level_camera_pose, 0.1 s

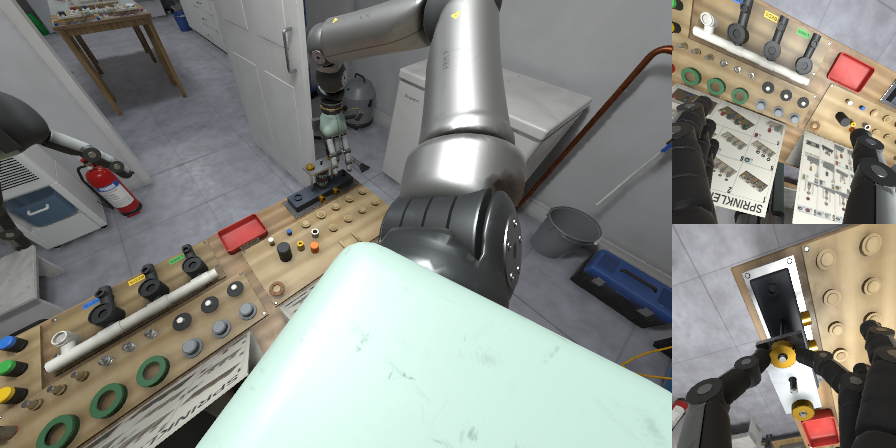R -13 482 658, -1 100 0, 43 0 -90, 21, tips 0 -21 144, 23 78 145, 0 17 146, -23 78 145. L -387 258 250, 0 100 0, 54 0 84, 126, tips 0 76 145, 23 -74 147, 0 -74 147, -23 -74 147. Camera 621, 0 79 62, 100 0 0
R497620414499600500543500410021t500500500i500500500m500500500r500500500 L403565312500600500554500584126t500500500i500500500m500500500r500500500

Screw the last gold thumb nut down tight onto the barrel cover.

R497620414499600500530500404006t500512496m500483493
